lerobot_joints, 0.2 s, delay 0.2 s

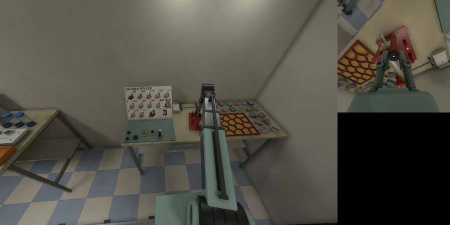R joints 12 101 77 77 0 -101 24, 641 -120 174, 0 0 -100, 58 81 0, 25. Torso joints 605. Base. Camera 37 165 791, 72 -5 -69, -6 -100 0
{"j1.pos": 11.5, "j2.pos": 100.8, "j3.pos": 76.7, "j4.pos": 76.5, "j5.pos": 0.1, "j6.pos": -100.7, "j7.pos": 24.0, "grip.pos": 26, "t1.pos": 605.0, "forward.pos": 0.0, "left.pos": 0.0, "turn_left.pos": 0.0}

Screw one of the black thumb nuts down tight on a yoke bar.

{"j1.pos": 11.6, "j2.pos": 100.7, "j3.pos": 76.8, "j4.pos": 76.7, "j5.pos": 0.0, "j6.pos": -100.7, "j7.pos": 82.3, "grip.pos": 14, "t1.pos": 605.0, "forward.pos": 0.0, "left.pos": 0.0, "turn_left.pos": 0.0}
